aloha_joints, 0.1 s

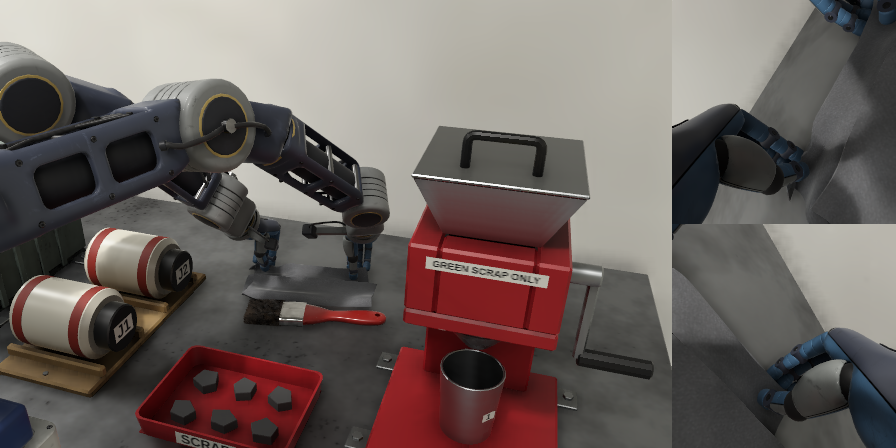R joints 18 80 -13 49 -114 -35 97, 883 -342 13, 0 1 -100, 97 26 0, 11, tips 13 27 105, 18 50 106, 3 51 105, -11 51 103. L joints -32 76 -4 61 -77 16 96, 851 -191 18, 13 3 -99, -99 12 -12, 0, tips 13 -30 105, 18 -42 105, 3 -42 105, -11 -38 102. Torso joints 665. Camera -31 -596 580, 85 27 -45, 30 -95 1
[-0.562, 1.319, -0.068, 1.061, -1.349, 0.279, 1.673, 0.00, 0.013, -0.030, 0.105, 0.018, -0.042, 0.105, 0.003, -0.042, 0.105, -0.011, -0.038, 0.102, 0.312, 1.397, -0.224, 0.862, -1.995, -0.605, 1.695, 0.13, 0.013, 0.027, 0.105, 0.018, 0.050, 0.106, 0.003, 0.051, 0.105, -0.011, 0.051, 0.103, 0.665]

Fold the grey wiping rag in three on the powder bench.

[-0.562, 1.319, -0.067, 1.061, -1.349, 0.280, 1.672, 0.00, 0.014, -0.043, 0.100, 0.017, -0.034, 0.103, 0.003, -0.039, 0.103, -0.011, -0.039, 0.102, 0.312, 1.403, -0.226, 0.860, -1.997, -0.603, 1.696, 0.00, 0.013, 0.032, 0.105, 0.018, 0.043, 0.106, 0.003, 0.046, 0.105, -0.011, 0.045, 0.103, 0.665]
